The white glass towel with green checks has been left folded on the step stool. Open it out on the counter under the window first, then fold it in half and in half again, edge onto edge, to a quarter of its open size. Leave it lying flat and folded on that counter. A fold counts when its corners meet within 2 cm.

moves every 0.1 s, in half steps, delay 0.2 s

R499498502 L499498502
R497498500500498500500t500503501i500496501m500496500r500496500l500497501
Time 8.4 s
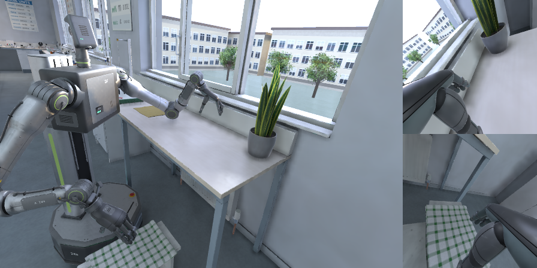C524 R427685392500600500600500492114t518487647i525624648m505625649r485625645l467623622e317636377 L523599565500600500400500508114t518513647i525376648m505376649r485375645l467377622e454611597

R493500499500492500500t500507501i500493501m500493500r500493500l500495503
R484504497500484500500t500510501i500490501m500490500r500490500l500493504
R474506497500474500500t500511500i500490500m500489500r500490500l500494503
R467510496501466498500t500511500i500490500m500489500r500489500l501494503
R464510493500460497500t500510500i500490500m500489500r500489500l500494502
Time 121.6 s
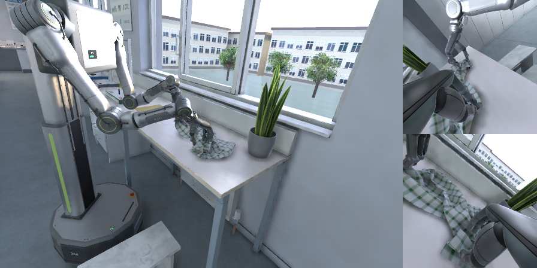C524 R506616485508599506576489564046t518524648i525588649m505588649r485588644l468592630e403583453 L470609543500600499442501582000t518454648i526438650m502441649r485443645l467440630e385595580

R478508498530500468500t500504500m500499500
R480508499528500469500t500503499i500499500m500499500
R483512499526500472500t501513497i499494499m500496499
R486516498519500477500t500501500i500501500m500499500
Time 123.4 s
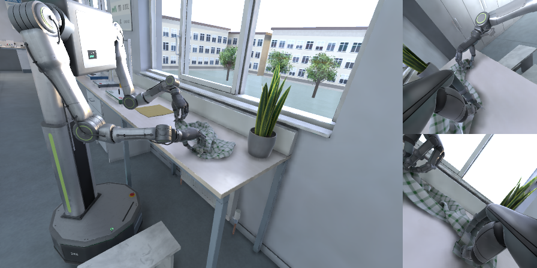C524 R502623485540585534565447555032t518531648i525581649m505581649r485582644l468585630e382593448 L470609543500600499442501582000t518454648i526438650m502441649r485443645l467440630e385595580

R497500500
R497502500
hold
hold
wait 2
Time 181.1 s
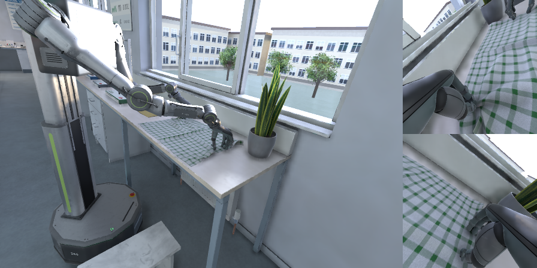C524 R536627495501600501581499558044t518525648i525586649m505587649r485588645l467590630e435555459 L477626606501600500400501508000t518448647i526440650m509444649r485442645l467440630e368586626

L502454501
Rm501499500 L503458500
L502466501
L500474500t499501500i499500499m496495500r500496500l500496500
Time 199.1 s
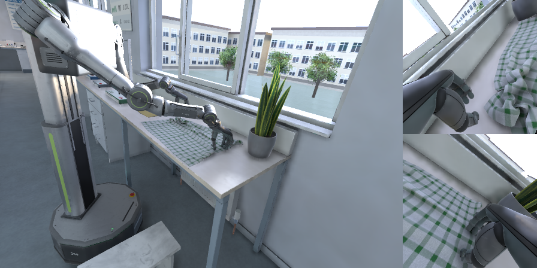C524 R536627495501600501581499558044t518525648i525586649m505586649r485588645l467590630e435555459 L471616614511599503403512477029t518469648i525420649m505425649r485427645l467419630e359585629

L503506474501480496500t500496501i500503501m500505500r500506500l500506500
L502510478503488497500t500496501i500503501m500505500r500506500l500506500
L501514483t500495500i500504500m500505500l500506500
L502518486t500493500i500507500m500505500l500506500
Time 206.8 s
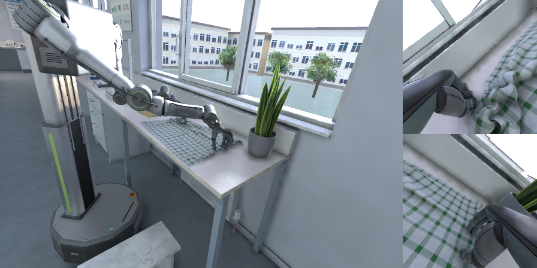C524 R536627495501600501581499558044t518525648i525586649m505586649r485588645l467590630e435555459 L474628607515599508411517458000t520437643i527432651m508442649r485442645l467440630e358594604

R501498496 L516500553
R501496496m500501500 L516500555
R502496494 L515500554
R502498494 L515500554
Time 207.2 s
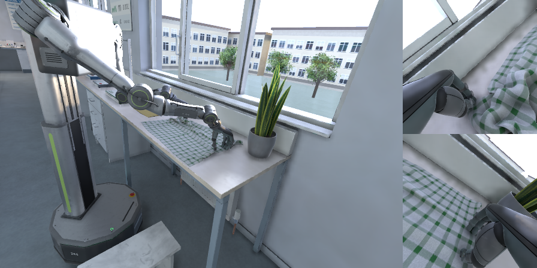C524 R537628495501600501581499558044t518525648i525586649m505586649r485588645l467590630e437554459 L477628614515599507411517458000t520437643i527432651m508442649r485442645l467440630e360592613

R502498494 L516498555
L515500557
R499498494 L516500555
R499496494 L515500551
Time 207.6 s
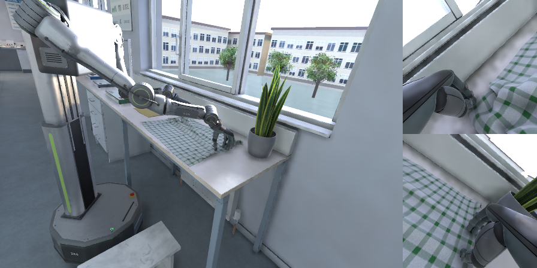C524 R538627494501600501581499558044t518525648i525586649m505587649r485588645l467590630e438552459 L480628624515599507411517458000t520437643i527432651m508443649r485442645l467440630e363588623

R501496493t501500501 L513500547
L509500539
R498498496 L507500529
R497498497 L503500515
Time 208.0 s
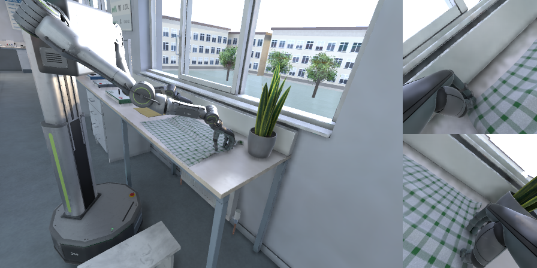C524 R538627493501600501581499558044t518524648i525586649m505587649r485588645l467590630e439551458 L483628633515599507411517458000t520437643i527432651m508443649r485442645l467440630e365583631

hold
Rt499501499
hold
Rt498501499
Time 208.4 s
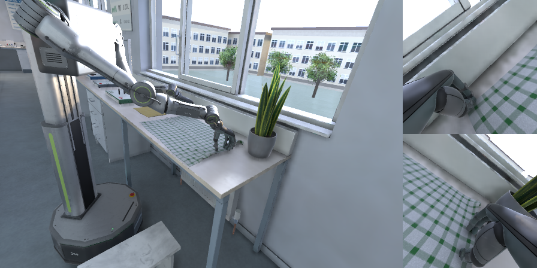C524 R539627493501600501581499558045t519524649i525586649m505587649r485588645l467590630e440550458 L484628637515599507411517458000t520437643i527432651m508443649r485442645l467440630e366582634

hold
hold
Rt499500500
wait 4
Rt499499500
hold
Rt499499501
L497496500t503477486i496526488m498510494r500499500l500499500
R496492499i499500500 L496490499t501494495i498511495m497499498r499490501l499493501
R494488498 L494478498t499523504i499494498m499481502r500481501l499479501
R494482498i500501500 L495460493t500534506i497477501m500472501r499470502l501477500
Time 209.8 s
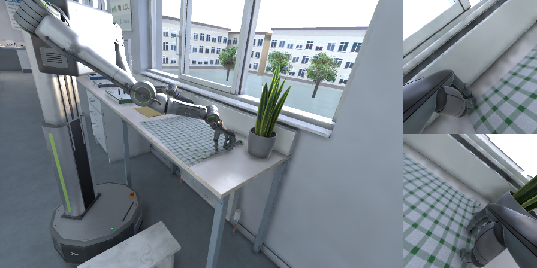C524 R539627493501600501581499558044t518525648i525586649m505587649r485588645l467590630e439550458 L484628637515599507411517458000t519436643i529434650m506442649r485442645l467440630e366582634

R495476496t500500499i501500500 L489446488i498482500m499473503r501479500l501482499
R494470498t501501499 L478440479497500503500t499524503i498487500m499486500r501489498l501491499
R495468496 L466442466496498507500m500496499l500493499
R495466496 L450448451494498513500
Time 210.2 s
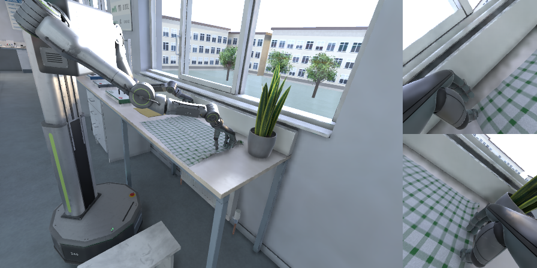C524 R539625493501600501581499558045t517524648i525587649m505587649r485588645l467590630e438552458 L483621636515599508411517458034t519467648i526416650m505415650r485413646l467416630e366580636

R495464493 L439454436493498515500
R492466488 L430460428492496516500
R489468485500498500500 L425464424492496516500
R488470483 L425470424493496515500
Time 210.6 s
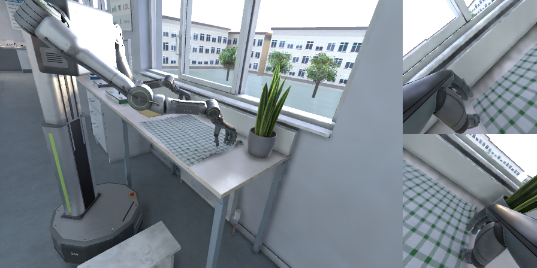C524 R539619493501600501581499558044t518525648i525587649m505587649r485588645l467590630e437554457 L474613627509600504411510456043t518475648i525414649m505414649r485413645l467410630e364580637

R488470480500496500500 L424478426495496512500
R487474478 L425488427496496507500
R487476478500496500500 L426494430499494504500
R487480481 L429498433499494502500
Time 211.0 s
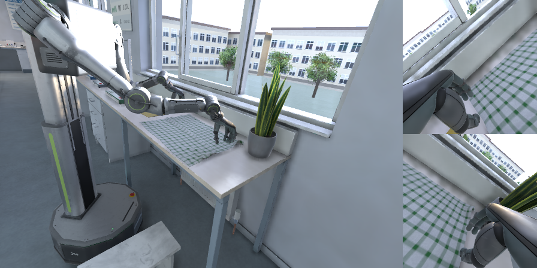C524 R537614490501600501581499559044t518525648i525587649m505587649r485588645l467590630e435557455 L461608614502600501412502453043t518475648i525414649m505414649r485413645l467410630e361584630

R490482484 L433498439500494500500
R492486485 L449498452
R493488489 L464500468502498501500
L483500483
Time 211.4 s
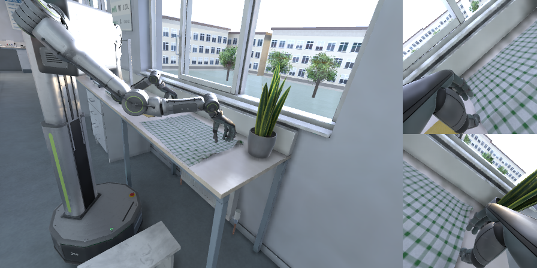C524 R535611486501600501580498560044t518525648i525587649m505587649r485588645l467590630e433559453 L449607603502600500413501450043t518475648i525414649m505414649r485413645l467410630e352592612

R497498497500498500500 L492500494
R498498499
hold
hold
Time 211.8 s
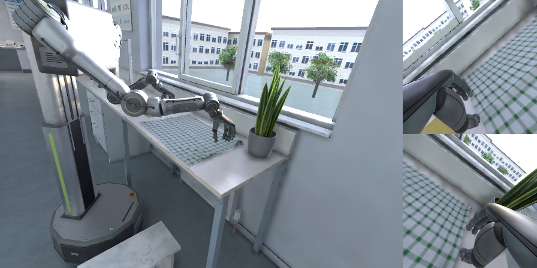C524 R535610485501600501579499561044t518525648i525587649m505587649r485588645l467590630e433560452 L446608600501600501414501449043t518475648i525414649m505414649r485413645l467410630e348594603

R495496491 L506498490500504500500t500501500i500499500m500499500r500499500
R494496482500498500500 L519498477500510500500l500499500
R492496470499496502500 L539500460500522500500
R489494460499492502500 L556500445500530500500t500501500
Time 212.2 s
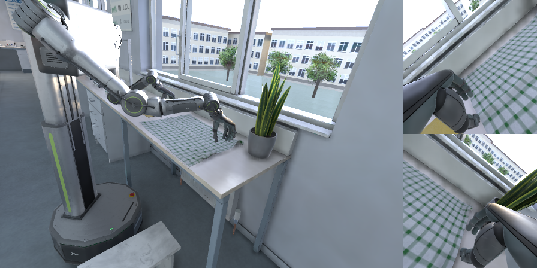C524 R535610485501600501579499561044t518525648i525587649m505587649r485588645l467590630e433559452 L446608600501600501413501451044t518475648i525413649m505413649r485413645l467410630e348594603

R484494450499492502500 L571500434500538500500
R482492443499490502500 L576500428500540500500
R482492438497490503500 L578500425500542500500
R483490436497488503500 L578500425497542500500
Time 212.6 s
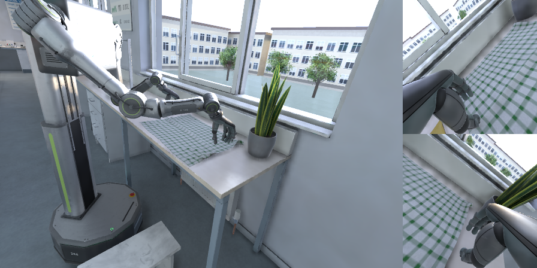C524 R533609478501600500577500564044t518525648i525587649m505587649r485588645l467590630e432560447 L457608590500600501405500468045t518476648i525413649m505413649r485412645l467409630e357596598

R481492435499490504500 L580500423497542500500
R482492438499488504500 L580502423498542499500
R480492436497490503500 L581502419498542499500
R481490435497488503500 L582504417498540499500
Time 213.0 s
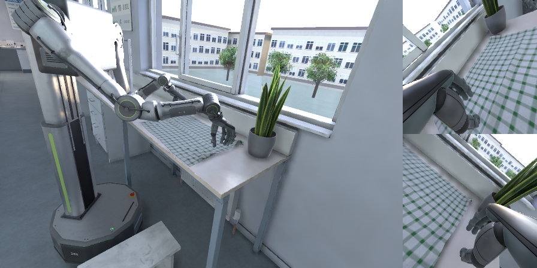C524 R531608467499600498572502569044t518525648i525587649m505587649r485588645l467590630e431561440 L472609577499600500400499493046t518476648i525413649m505413649r485412645l467409630e371596592

R482492438499490502500 L583504413498538499500
R485492443499490502500 L583506410498536499500
R486494452499492502500 L584506406498536499500
R488492461497494503500 L585506407500536497500
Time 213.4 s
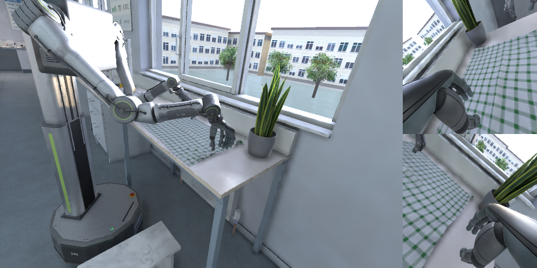C524 R528607456498600497567503574044t518525648i525587649m505587649r485588645l467590630e431561432 L487610562499600500402499518046t518476648i525413649m505413649r485412645l467409630e386594585

R489494473499496502500 L585506407500536497500
R491496482499496502500 L584506409498536499500
R494498492 L583506407498536499500
L583506407498536499500
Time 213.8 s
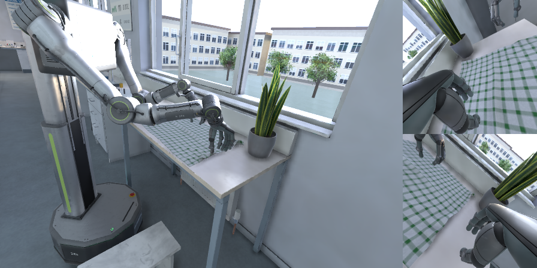C524 R526606449497600496564505576044t518525648i525587649m505587649r485588645l467590630e430560426 L502611546499600501408499539046t518476648i525413649m505413649r485412645l467409630e401589576

L584508409500534497500
R497496500 L582508412497532497500
L575512417497528497500
L568514424497524497500
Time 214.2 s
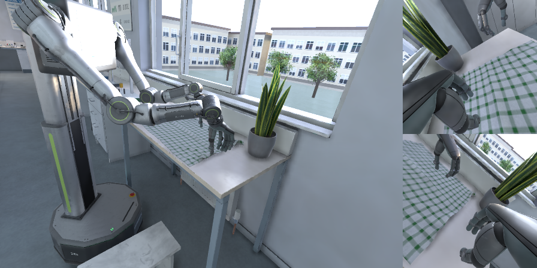C524 R526606448497600496564505577044t518525648i525587649m505587649r485588645l467590630e430560426 L518613529499600501419498558046t518476648i525413649m505413649r485412645l467409630e418581569

L561520433498518496500
L553524443498514496500
L541530454498510496500
L532532464498506496500
